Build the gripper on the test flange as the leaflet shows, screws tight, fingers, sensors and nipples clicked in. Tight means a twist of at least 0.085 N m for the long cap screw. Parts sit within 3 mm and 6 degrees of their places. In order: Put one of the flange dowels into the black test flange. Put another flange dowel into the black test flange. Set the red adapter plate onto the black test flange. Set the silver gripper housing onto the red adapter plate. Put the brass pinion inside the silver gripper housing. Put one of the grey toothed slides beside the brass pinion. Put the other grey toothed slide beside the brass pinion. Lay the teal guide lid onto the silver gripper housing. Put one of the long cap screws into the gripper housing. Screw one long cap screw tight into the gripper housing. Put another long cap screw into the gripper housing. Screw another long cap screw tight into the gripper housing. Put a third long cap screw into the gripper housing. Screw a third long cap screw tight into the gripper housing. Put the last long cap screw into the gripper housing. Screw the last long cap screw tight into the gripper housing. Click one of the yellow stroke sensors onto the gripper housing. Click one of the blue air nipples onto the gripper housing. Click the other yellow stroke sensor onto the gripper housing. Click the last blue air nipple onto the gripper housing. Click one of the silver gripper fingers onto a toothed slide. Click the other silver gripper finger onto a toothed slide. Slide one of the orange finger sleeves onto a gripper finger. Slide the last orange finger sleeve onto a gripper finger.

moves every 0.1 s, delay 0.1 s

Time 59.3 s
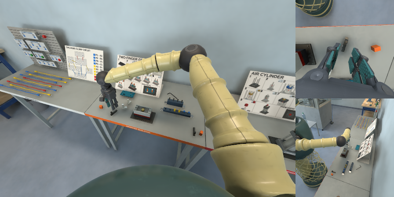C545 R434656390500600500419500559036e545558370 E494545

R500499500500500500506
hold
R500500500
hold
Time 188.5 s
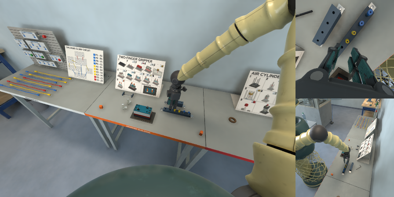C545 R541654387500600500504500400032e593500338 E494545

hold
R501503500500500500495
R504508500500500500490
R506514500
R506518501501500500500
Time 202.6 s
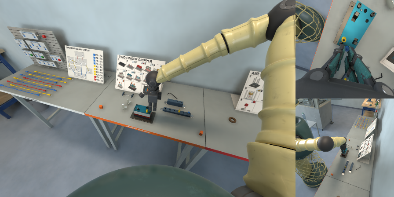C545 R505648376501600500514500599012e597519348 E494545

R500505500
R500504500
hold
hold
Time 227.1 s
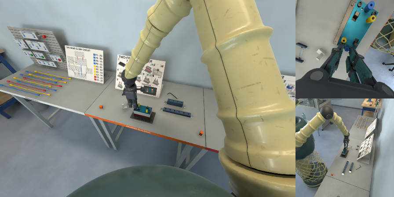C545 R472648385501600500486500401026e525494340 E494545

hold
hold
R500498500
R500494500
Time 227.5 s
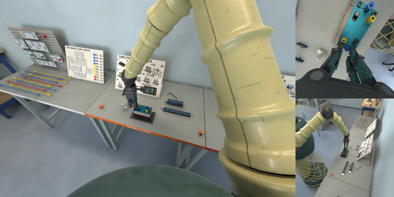C545 R472648385501600500486500401021e525493339 E494545

R499489500500499500500
R499483499
R498482500500495500505
R495485501500487500500
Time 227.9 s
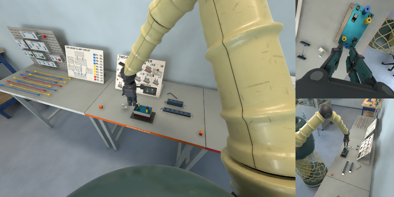C545 R472642386501600500490500401025e528490337 E494545

R491492502500478500500
R489499502500471500500
R487503502500467500500
R486505502500466500500
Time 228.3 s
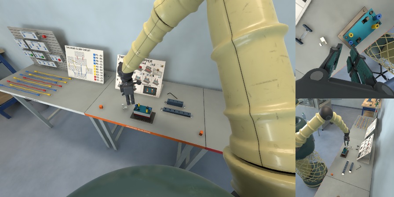C545 R467640386501600500531500405026e534494342 E494545

R486505503500465500503e510518515
R486506503500465501500e509519515
R486506502500465501505
R487507502500465500500
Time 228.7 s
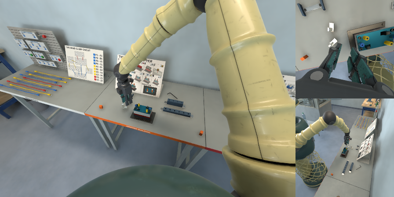C545 R461642388500600500576500435031e538502348 E494545

R487508502500465500500
R486508502500465501500
R487509502500466501505
R488509502500468500500
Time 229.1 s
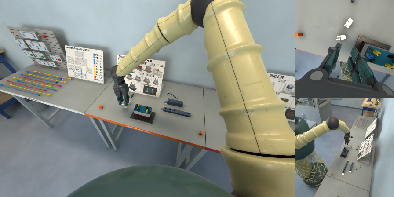C545 R455646389500600500599500483036e542513355 E494545

R489507502500473500500
R492505502500482500500
R496502500500490501500
R499501499
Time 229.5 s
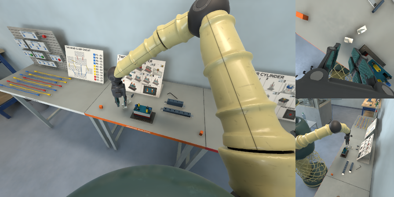C545 R452649390500600499599500512036e542518358 E494545

hold
R500500500500500500500
hold
hold
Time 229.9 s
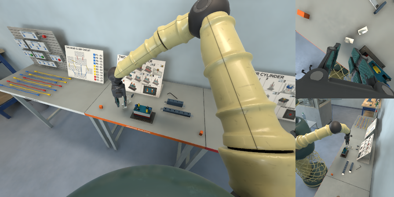C545 R452649390500600500599500514036e543519359 E494545

R500503501501500500503
R499507503501499499493
R499512505500498499500
R500516507500498500493e494510504
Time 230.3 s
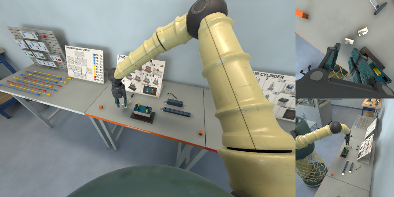C545 R451651391500600500599500515029e541520359 E494545

R500518505
R500518502
R499516500
R499513500
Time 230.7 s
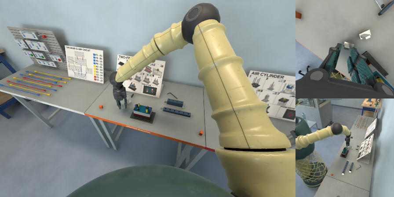C545 R452659392500600500599500517028e539526361 E494545

R500508500
R501504500
hold
hold
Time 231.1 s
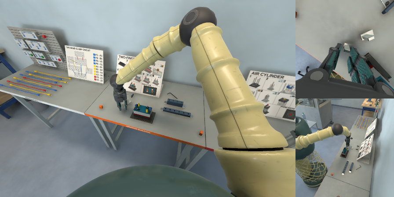C545 R452662392500600500599500517028e538527362 E494545

R499500500500500500472
hold
hold
R500499500
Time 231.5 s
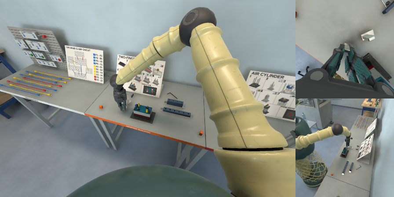C545 R452662392500600500599500517013e538527362 E494545

hold
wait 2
R500496500
R501491500
R503484499500498500500
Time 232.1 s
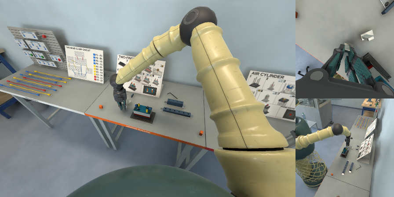C545 R452660393500600500599500517013e539526361 E494545

R507478497500495500500
R516472494500489499500
R525467492500484499500
R532464491500480500500
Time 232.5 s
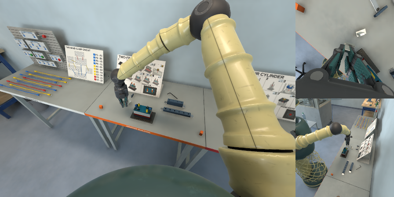C545 R459648390501600501595499532013e549519358 E494545

R536464490499478500500
R539467489499476499500
R541472488499474499500
R544482487499471499500e551493487
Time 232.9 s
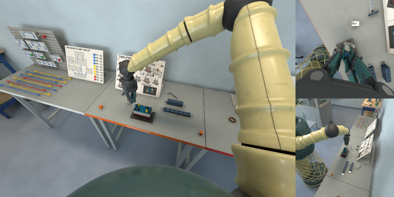C545 R473635386500600501580499560013e565513354 E494545

R547492486500470500500
R546501487500471500500
R542506488499473499500
R531507491499479499500
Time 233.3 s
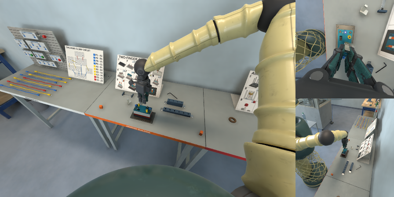C545 R495633379500600501542500591013e593514347 E494545

R520505494500487499500
R509502497500494499500
R502500498
hold
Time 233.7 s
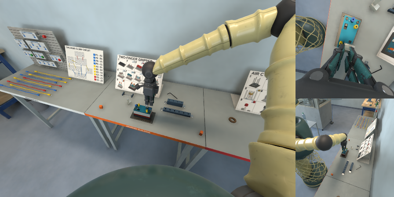C545 R500634377500600500531500595013e598515346 E494545

hold
R500501500
R500503500
R499505500499500500500
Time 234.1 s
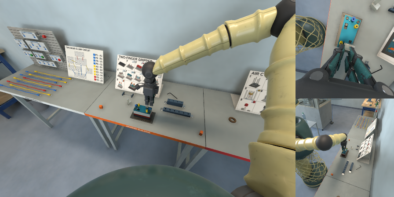C545 R500635377500600500531500595013e598516346 E494545

R499507500
R500507500
R500507499
R499508498
